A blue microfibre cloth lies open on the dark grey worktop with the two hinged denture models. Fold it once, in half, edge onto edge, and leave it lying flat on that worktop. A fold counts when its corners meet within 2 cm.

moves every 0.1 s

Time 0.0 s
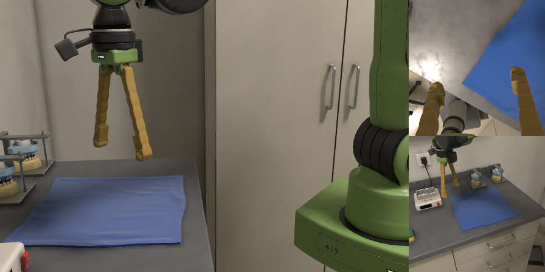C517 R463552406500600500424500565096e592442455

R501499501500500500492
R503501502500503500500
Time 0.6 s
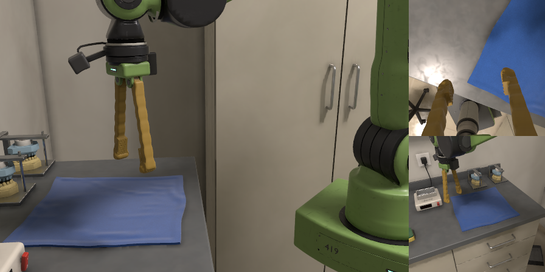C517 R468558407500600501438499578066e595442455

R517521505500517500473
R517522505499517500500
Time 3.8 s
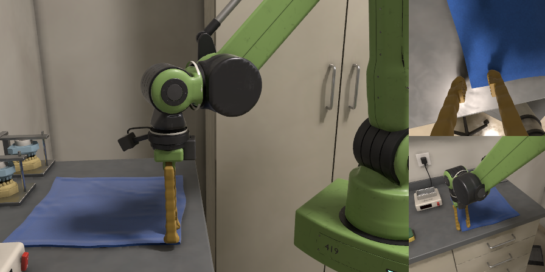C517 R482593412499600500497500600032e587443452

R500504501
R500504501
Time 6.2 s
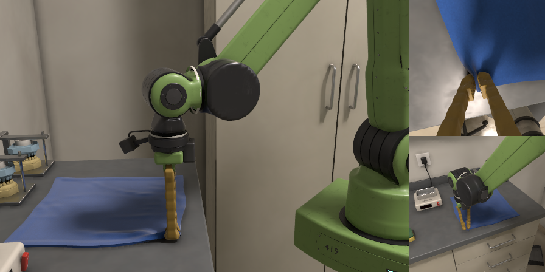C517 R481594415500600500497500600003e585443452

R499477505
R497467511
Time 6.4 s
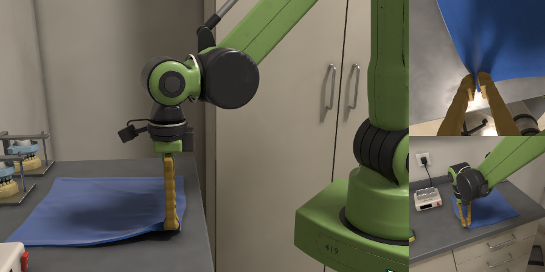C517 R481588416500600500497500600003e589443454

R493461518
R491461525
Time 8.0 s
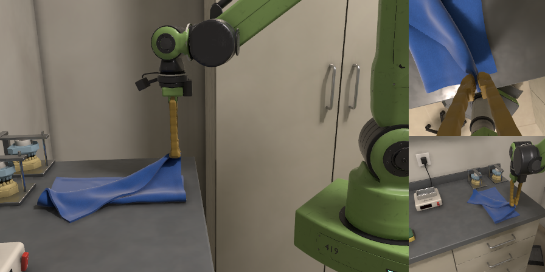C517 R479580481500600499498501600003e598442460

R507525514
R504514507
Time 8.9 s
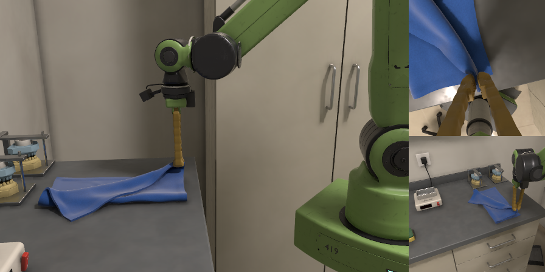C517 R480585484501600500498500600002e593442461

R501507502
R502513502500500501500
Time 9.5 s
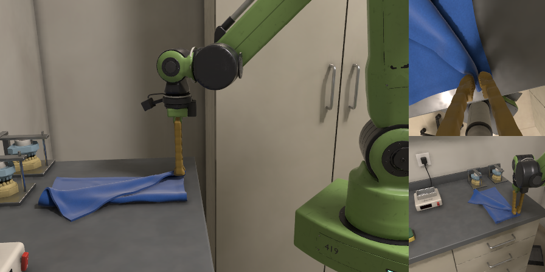C517 R481591484500600500498500600009e589443462

hold
R500500502
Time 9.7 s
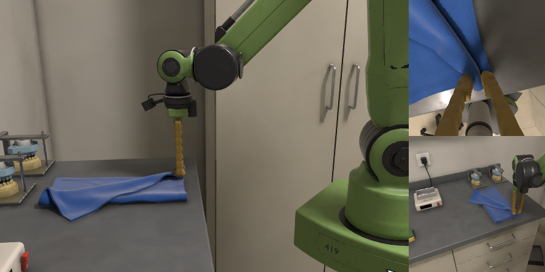C517 R481591484500600500498500600014e589443462

R500501508
R501501514
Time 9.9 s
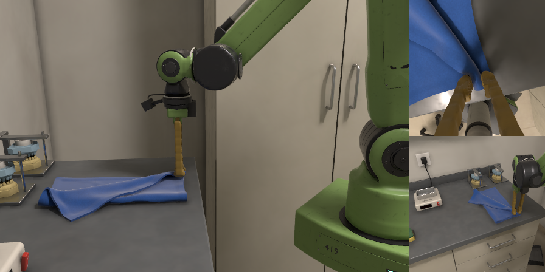C517 R481592485500600500498500600014e589443462

R501500518
R500499520
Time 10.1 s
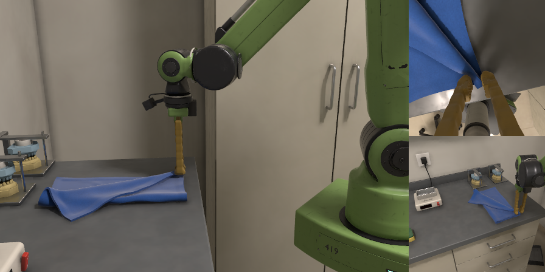C517 R481592489500600500498500600014e588443463

R499494518500499500500
R499488514501497500503
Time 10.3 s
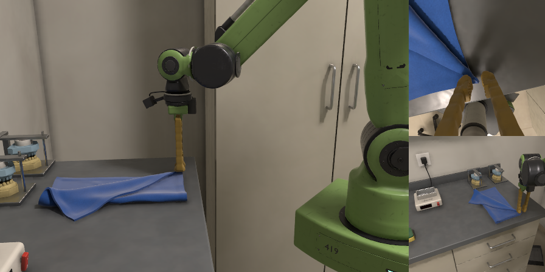C517 R480591493500600499497501600014e587443464

R498485507501493500500
R495483500500489500510
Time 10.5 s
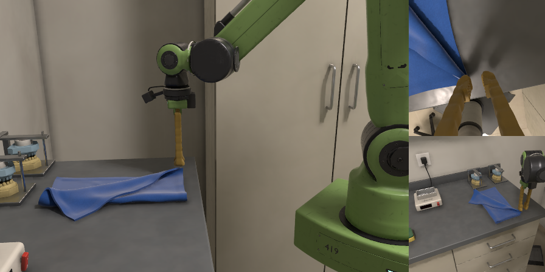C517 R480587495500600500492500600017e589443463

R489480491500486500500
R482477482500484501508
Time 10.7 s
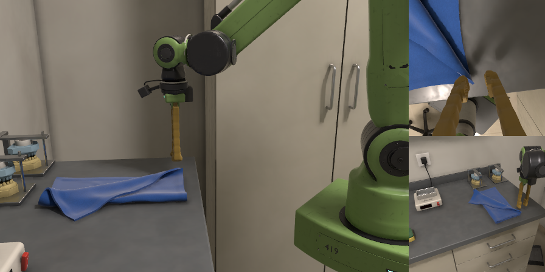C517 R477583493500600500482500598024e591443462

R476477474500483501500
R472480468500484500504
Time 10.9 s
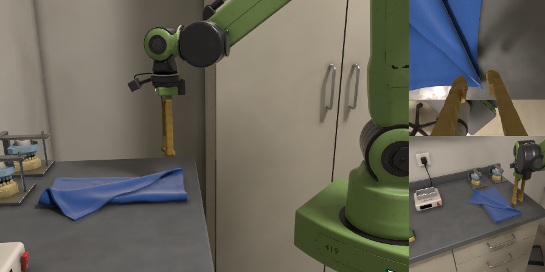C517 R472578487500600500469500595029e591443461

R469485465500486500500
R468489463499487501500
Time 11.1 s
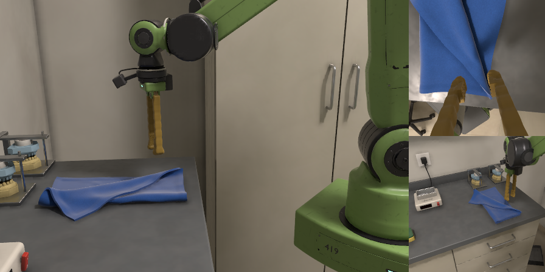C517 R465574478500600501458499591032e589443461

R468493462499488501500
R468496462499489500500
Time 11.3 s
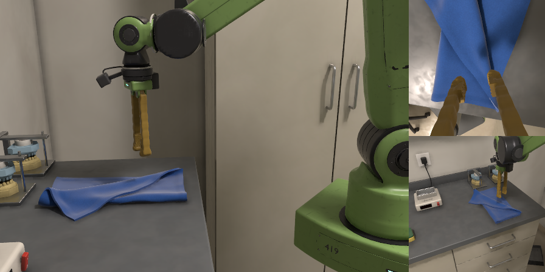C517 R458573470500600501450499587032e584443460

R467500462498489500500
R467503463498489501500
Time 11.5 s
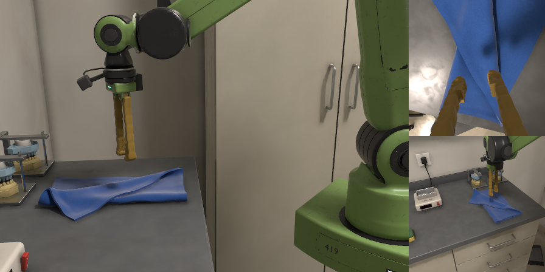C517 R451573461501600501443500582032e578445459

R467507463499489501500
R468512463499489501500
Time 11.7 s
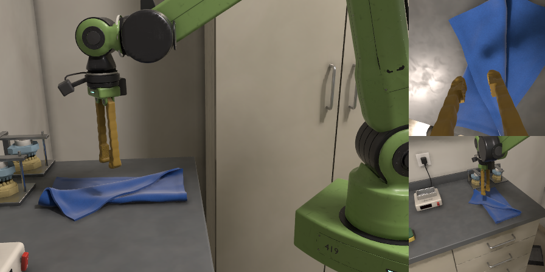C517 R443574452500600501436499577032e571446458

R469518465499488501500
R472522468499489501500
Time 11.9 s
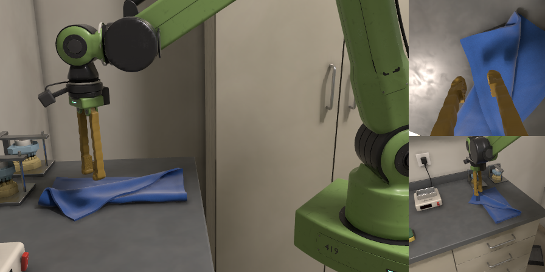C517 R437578444500600501429499570032e563449456

R478525475499492500500
R485526484
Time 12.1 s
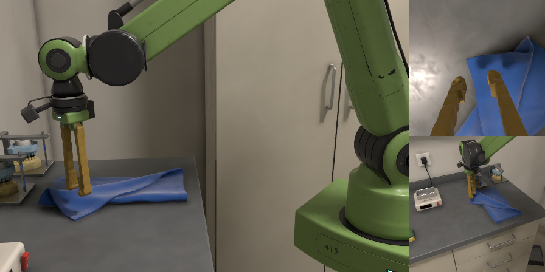C517 R431584438500600501424500566032e556452453

R492523492499499501500
R497517497
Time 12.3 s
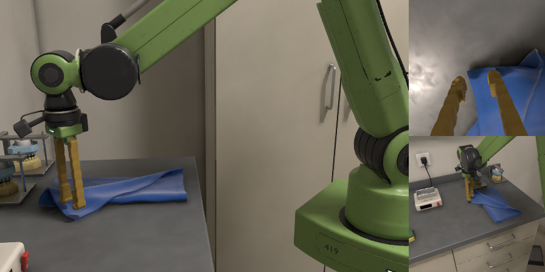C517 R429590435500600501424500565032e551454452

R500508500
hold
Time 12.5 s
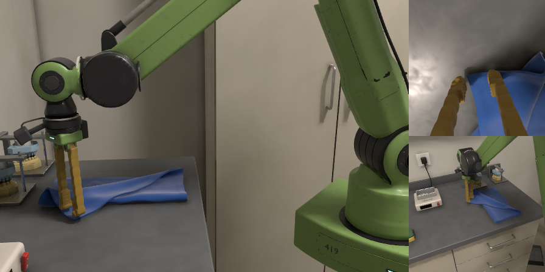C517 R429592435500600500424500565032e550454452

hold
hold
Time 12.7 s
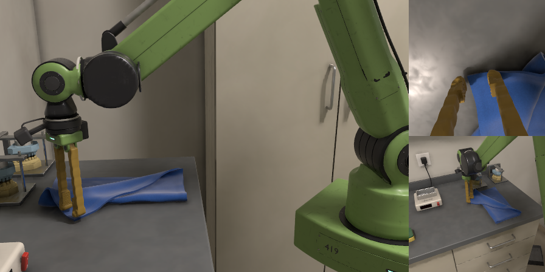C517 R429592435500600500424500565032e550454452

hold
R502501501
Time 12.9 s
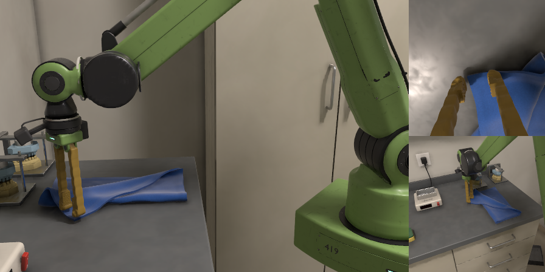C517 R429592435500600500424500565032e550454452

R503502502
R503502502
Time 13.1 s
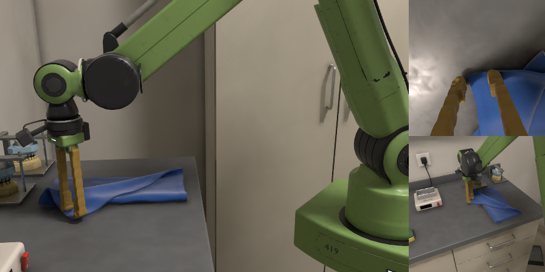C517 R430593435500600500424500565032e550454452

R503502502
R502503502
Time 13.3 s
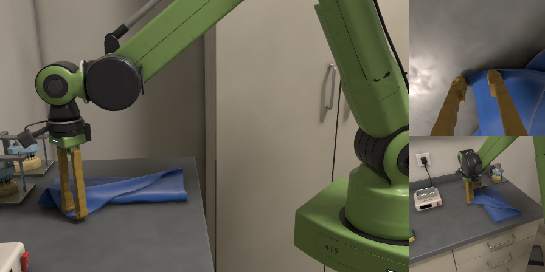C517 R430594435500600500424500565032e550454452

R501504501
R501505501
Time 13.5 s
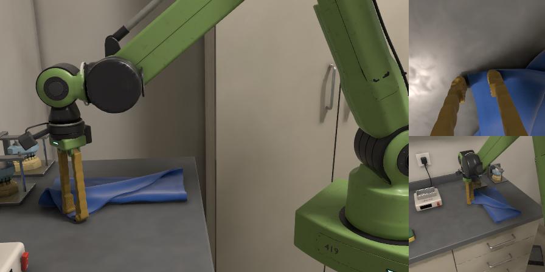C517 R430595435500600500424500565032e549454452

R501505501500500500490
R501499501
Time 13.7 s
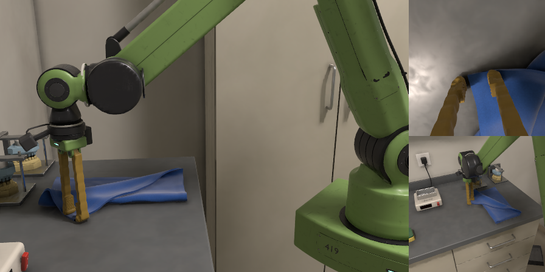C517 R430595436499600501424499565032e549455452

hold
hold
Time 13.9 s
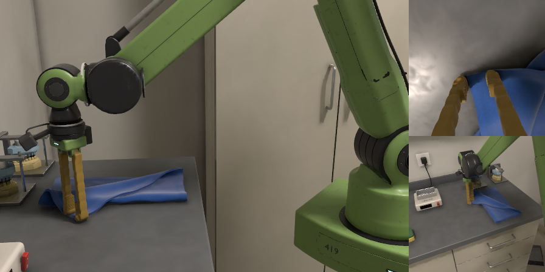C517 R430595436499600500424499565024e549454452

hold
hold
hold
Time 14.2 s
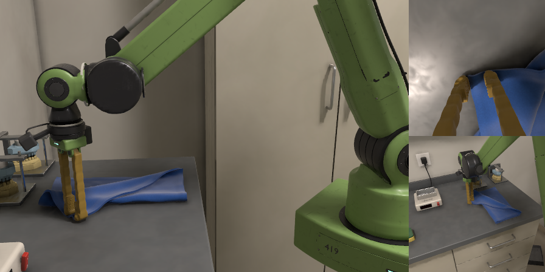C517 R430595436499600500424499565022e549454452

R499500502500500500491
R497500503500500500490
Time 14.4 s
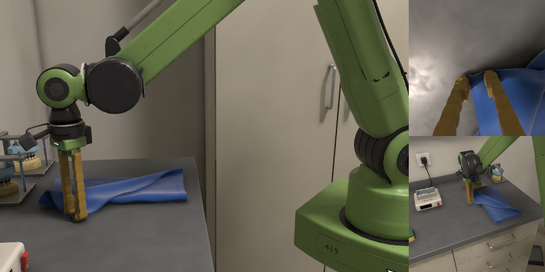C517 R430595436499600500424499565022e549455452

R496500504500500500490
R496500503500500500491
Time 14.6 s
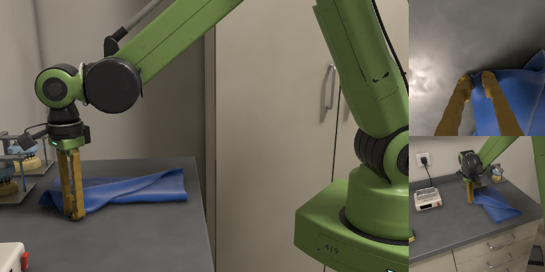C517 R429595436499600501424499565012e548455452

R498500502499500500494
hold
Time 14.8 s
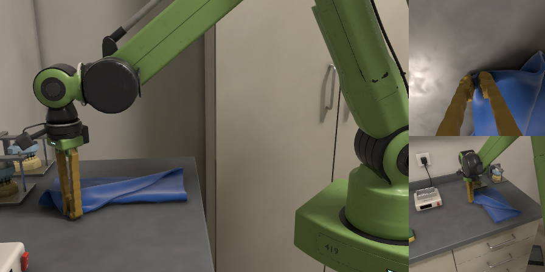C517 R428595437499600500424499565005e548455453

hold
hold
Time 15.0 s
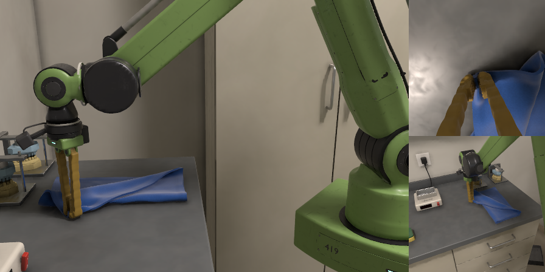C517 R428595437499600500424500565004e548455453

R501488501500502500500
R501475502500504500500
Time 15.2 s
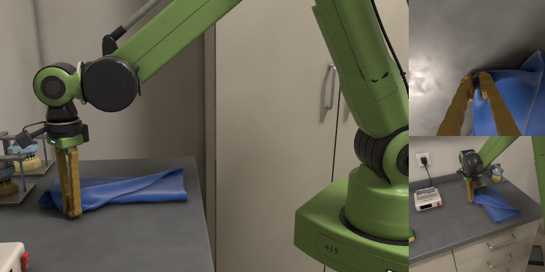C517 R428595437499600500424500565004e549455453

R500463506500510500500
R497456511500515500500
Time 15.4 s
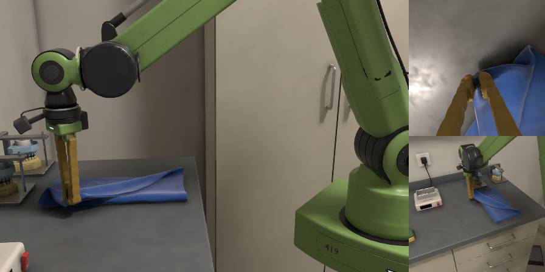C517 R428586438500600500430500571004e553453453

R495456518500517500500
R492462524500518500500
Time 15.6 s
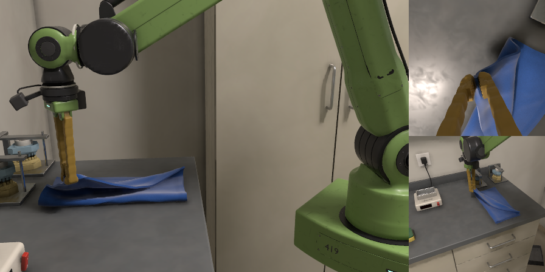C517 R427578440500600500437500577004e557451455

R487472532500518500500
R484482538500518500500
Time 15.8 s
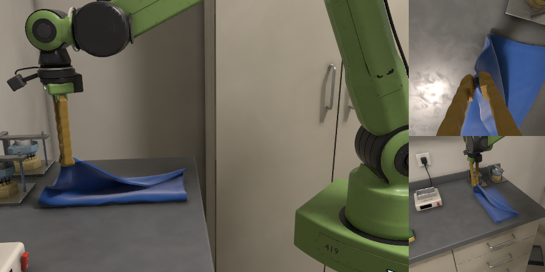C517 R424569448500600500451500587004e557451457

R480493542500517500500
R478502543501516500500
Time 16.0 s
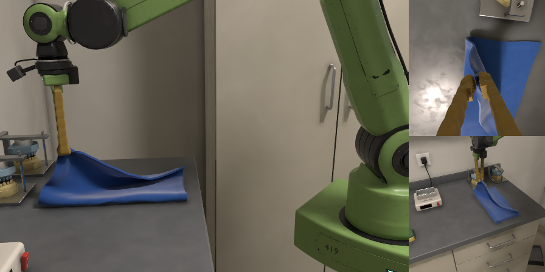C517 R420567457500600500463500593004e554452459

R477511543501516500500
R477517540500515501500
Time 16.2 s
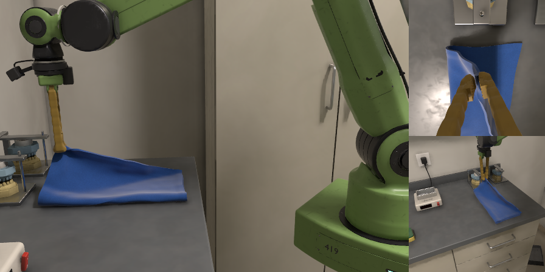C517 R414570466501600500475500597004e548455462

R479525537500514501500
R482530532501514500500
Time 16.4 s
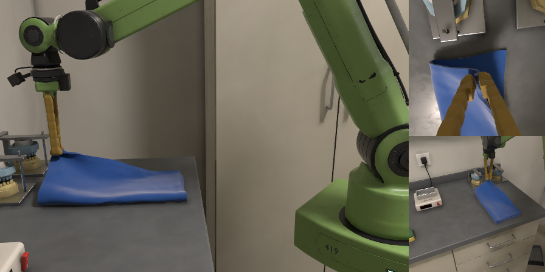C517 R409575474500600499486501599004e542458465

R486528523501511500500
R492524515501507500500
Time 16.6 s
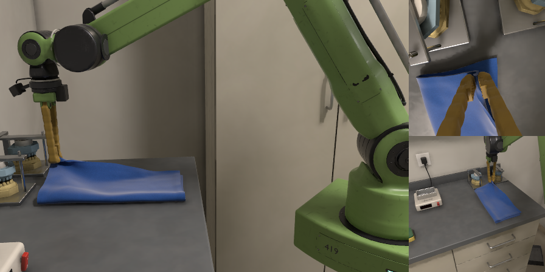C517 R406582479501600500495500600004e536462467

R497513508
R499504503
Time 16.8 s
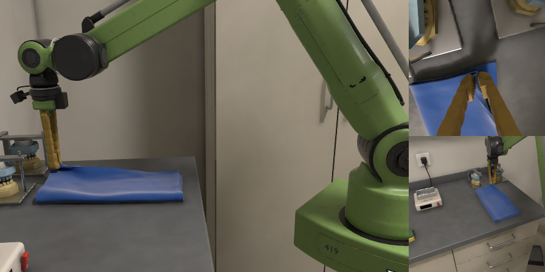C517 R404586481501600500497500600004e534463468

hold
hold
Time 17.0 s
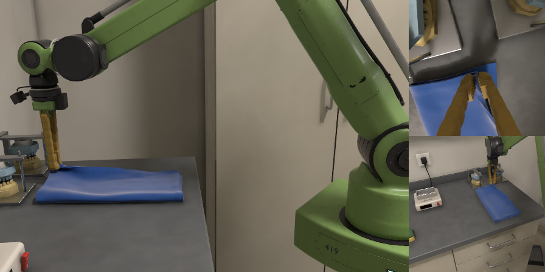C517 R404586481501600500497500600004e534463468

hold
hold
R500505505500501501500
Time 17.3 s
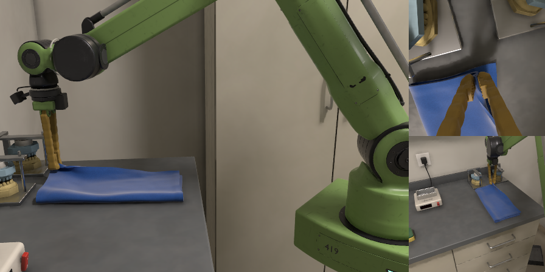C517 R404586481500600501497499600004e534463468

R500511508500502501500
R500512507499502500500
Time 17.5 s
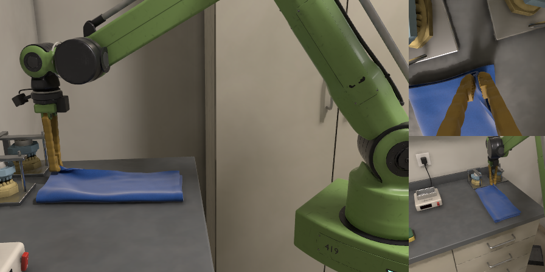C517 R404588483500600501499499600004e533464468

R500510504499501500510
R500505502
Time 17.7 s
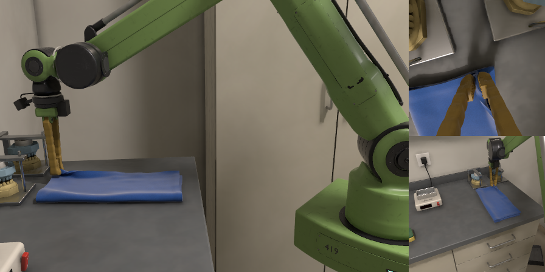C517 R404591484500600500500500600006e532465469

hold
hold
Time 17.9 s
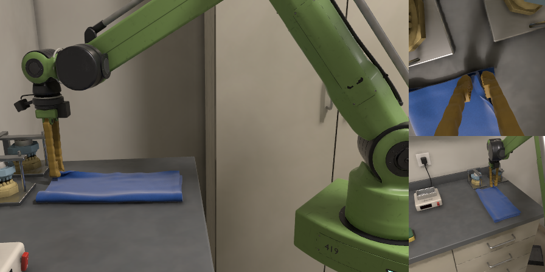C517 R404591484500600500500500600014e532465469

R500499502
R501500507
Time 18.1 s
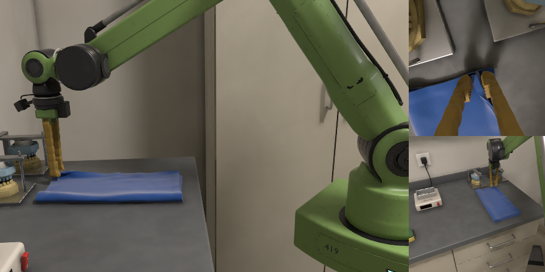C517 R404591484500600500500500600014e532465469

R501501514
R501501519
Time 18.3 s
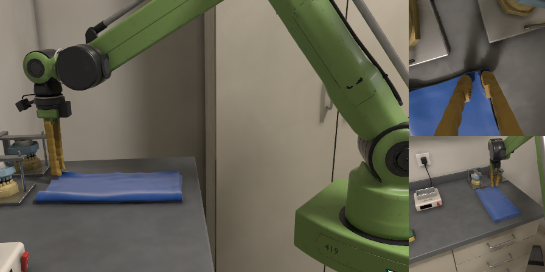C517 R404592487500600500499500600014e532465470

R501499520
R501493518
